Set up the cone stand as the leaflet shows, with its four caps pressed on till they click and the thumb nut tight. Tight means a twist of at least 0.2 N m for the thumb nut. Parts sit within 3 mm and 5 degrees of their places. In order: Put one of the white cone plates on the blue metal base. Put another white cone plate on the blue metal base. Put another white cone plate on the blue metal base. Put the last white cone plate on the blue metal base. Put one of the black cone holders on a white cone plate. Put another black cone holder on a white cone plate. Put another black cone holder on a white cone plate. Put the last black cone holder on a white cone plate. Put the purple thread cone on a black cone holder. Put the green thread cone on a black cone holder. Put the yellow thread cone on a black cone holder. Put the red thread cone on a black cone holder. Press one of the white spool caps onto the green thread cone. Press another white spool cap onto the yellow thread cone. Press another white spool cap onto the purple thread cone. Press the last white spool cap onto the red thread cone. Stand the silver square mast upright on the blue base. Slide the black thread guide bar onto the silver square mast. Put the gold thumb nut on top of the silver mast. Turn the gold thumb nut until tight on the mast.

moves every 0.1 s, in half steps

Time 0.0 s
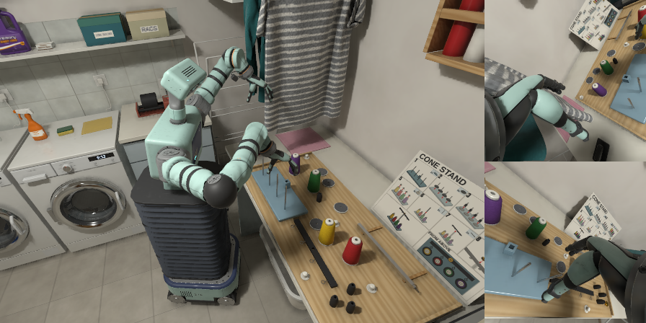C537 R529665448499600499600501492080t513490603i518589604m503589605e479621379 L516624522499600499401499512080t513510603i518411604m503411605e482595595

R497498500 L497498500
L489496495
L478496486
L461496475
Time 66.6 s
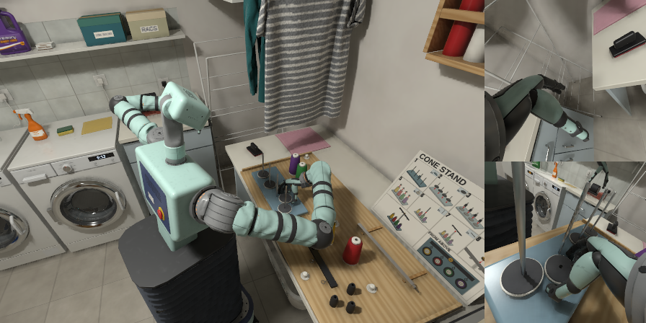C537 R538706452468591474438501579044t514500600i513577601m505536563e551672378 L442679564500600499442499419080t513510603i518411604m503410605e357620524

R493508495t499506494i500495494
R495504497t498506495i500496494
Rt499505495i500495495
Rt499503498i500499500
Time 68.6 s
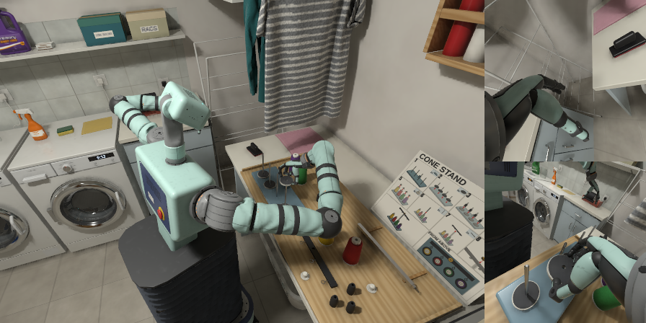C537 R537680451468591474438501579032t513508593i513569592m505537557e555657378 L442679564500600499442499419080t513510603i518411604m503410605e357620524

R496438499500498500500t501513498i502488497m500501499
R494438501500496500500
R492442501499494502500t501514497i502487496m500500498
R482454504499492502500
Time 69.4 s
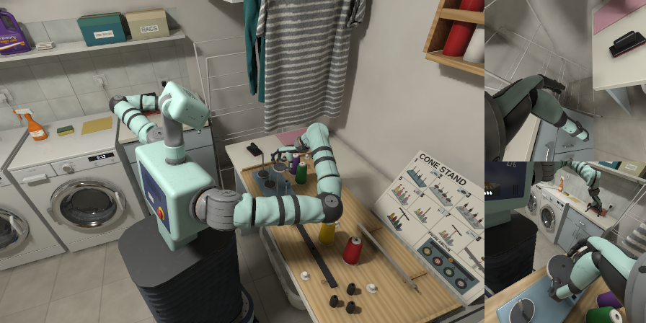C537 R530667454470591471432500573032t514508593i513569592m505537554e556650385 L442679564500600499442499419080t513510603i518411604m503410605e357620524

R487538501500496500500
R494522498
hold
hold
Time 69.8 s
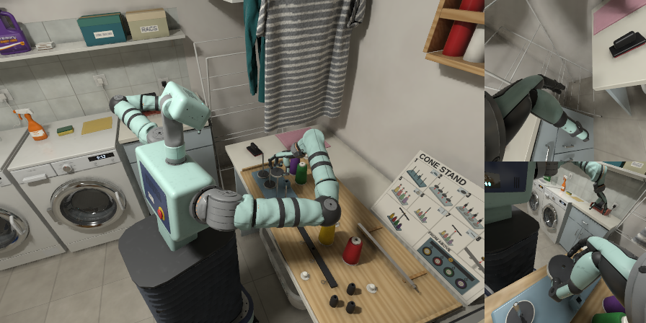C537 R528673455470591470430500572032t514509593i513569592m505538554e555653385 L442679564500600499442499419080t513510603i518411604m503410605e357620524

hold
hold
hold
R502496497
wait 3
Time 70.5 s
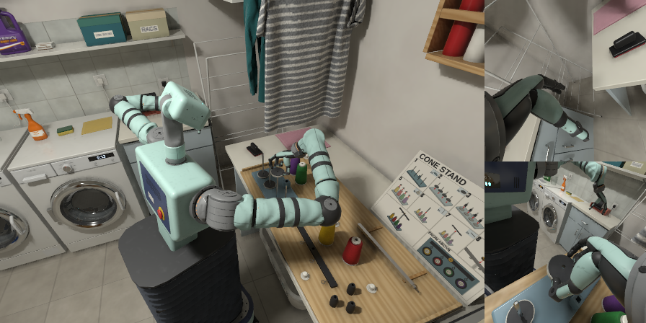C537 R528673455470591470430500572032t514509593i513569592m505538554e556653385 L442679564500600499442499419080t513510603i518411604m503410605e357620524

R498502499
R497506500
R499508502
R500506500
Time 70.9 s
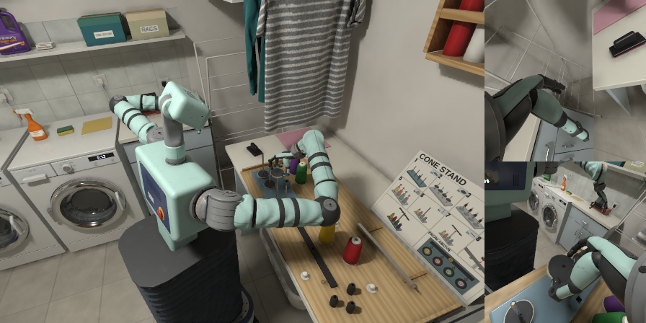C537 R528675455470591470430501572032t514508593i513569592m505538554e555654385 L442679564500600499442499419080t513510603i518411604m503410605e357620524

R498508499
R498512499
R500522497
R500534497
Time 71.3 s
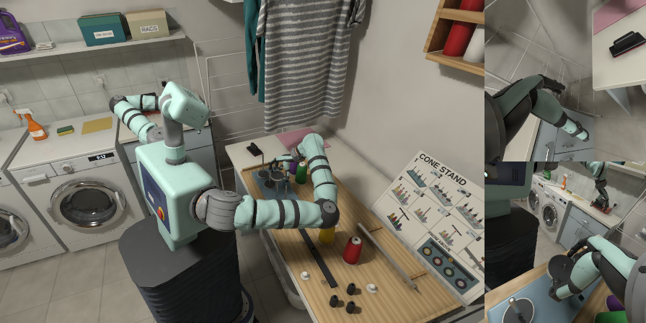C537 R528679455470591470430500572032t514509593i513569592m505538554e555656385 L442679564500600499442499419080t513510603i518411604m503410605e357620524

R500542497
R500548497
R500550497
R498548496e490538497
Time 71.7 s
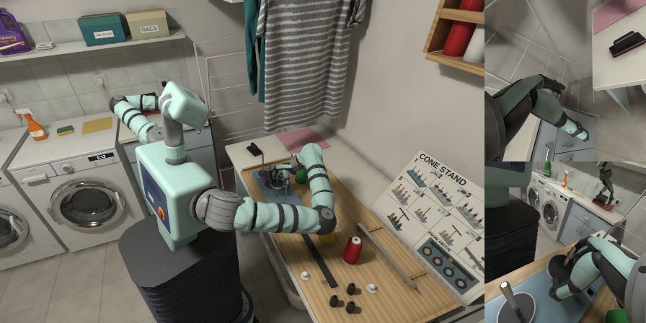C537 R528689455470591470430500572032t514509593i513569592m505538554e553663384 L442679564500600499442499419080t513510603i518411604m503410605e357620524

R498550496e487540498
R500552497
R500550497
R500546497
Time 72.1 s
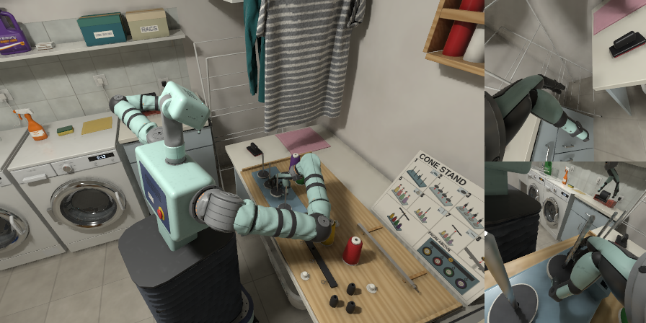C537 R528702455470591470430500572032t514509593i513569592m505538554e551671384 L442679564500600499442499419080t513510603i518411604m503410605e357619524

R500536497501500498500
R500526497
R500512497
R500502497
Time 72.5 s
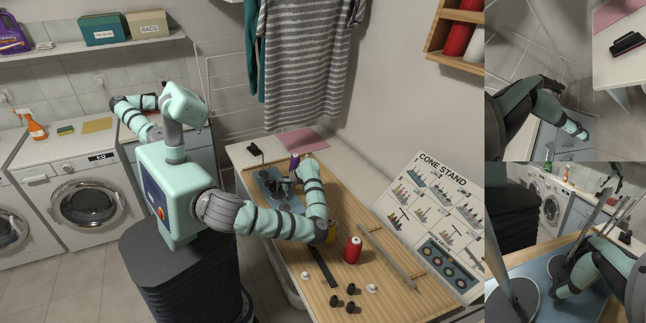C537 R528707455471591471430501572032t515509593i513569592m505538554e549674384 L442679564500600499442499419080t513510603i518411604m503410605e357619524

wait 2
Rt499509498i501491498
R500498497t499500500i500499500
Rt500499501i500501501
Rt501498503i500502503
Rt501498503i500503504
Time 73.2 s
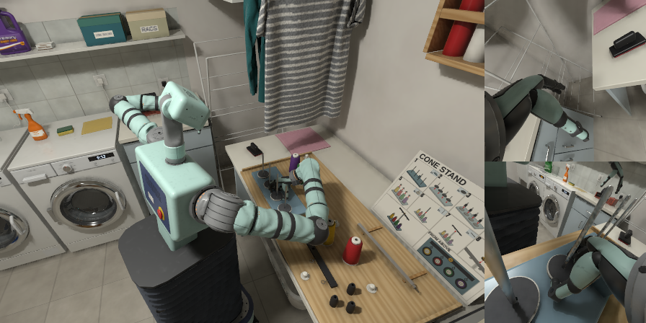C537 R528707455471591471430501572035t515507594i513571594m505538554e549674384 L442679564500600499442499419080t513510603i518411604m503410605e357619524

Rt500497504i500503505
Rt499493507i501505508m500499503
Rt498494505i500505506m500499506
Ri500507505m500499506
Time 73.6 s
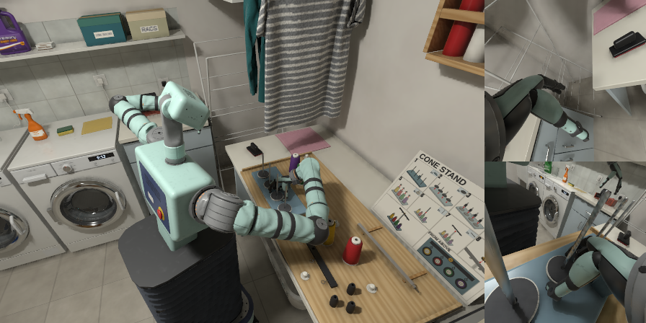C537 R528706455470591471430500572041t515502601i513574602m505537558e549674384 L442679564500600499442499419080t513510603i518411604m503410605e357619524

Rt495497501i499508502m500500505
R497504498m500500503
R497502498t495498500i499508499m500500502
R498492499
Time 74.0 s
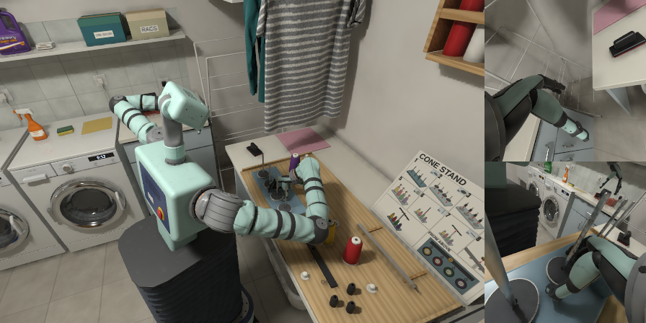C537 R528706455470591471430500572047t513500601i513582603m505537562e549674384 L442679564500600499442499419080t513510603i518411604m503410605e357619524

R498480499t495499500i499502499
R500470497t499500500i500497500
R500468497t502501500i500496500
R500476497
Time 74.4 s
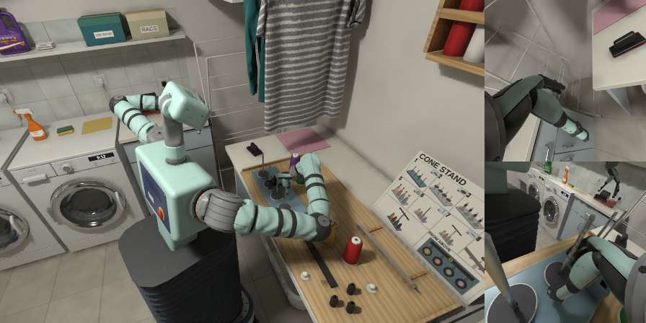C537 R528701456471591471430501572047t510499601i512581602m505537562e551671384 L442679564500600499442499419080t513510603i518411604m503410605e357620524

hold
hold
hold
R498494496 L500492497
R498482496t501500500e500478500 L497482498e504470498
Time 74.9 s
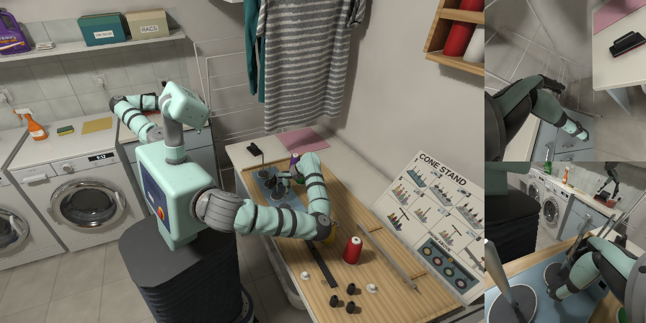C537 R528700455470591471430501572045t512500601i513579602m505537562e551670384 L442678564500600499442499419080t513510603i518411604m503410605e357619524

R498468496e497456500 L497468498e507444497
R498456496e494444501 L496456495501500498500e507436500
R497448498501500498500e494440501 L497446493e504438501
R498450499e493442503 L500448497e505444503
